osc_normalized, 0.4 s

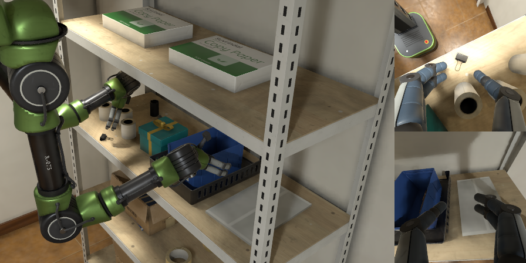R 592 -245 1130, 85 1 -53, 1 -100 0, 52, tips 0 -35 146, 12 34 147, -12 34 147. L 545 348 1028, -26 21 -94, 52 85 5, 50, tips 0 34 145, 12 -33 147, -12 -33 147. Camera -239 -1150 1933, 55 67 -49, 78 -62 3

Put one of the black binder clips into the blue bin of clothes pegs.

[0.000, 0.000, 0.000, 0.000, 0.000, 0.000, 0.17, 0.000, 0.000, 0.000, 0.000, 0.000, 0.000, 0.000, 0.000, 0.000, -0.093, 0.100, -0.056, -0.028, 0.243, -0.314, 0.21, 0.000, 0.000, 0.000, 0.000, 0.000, 0.000, 0.000, 0.000, 0.000]
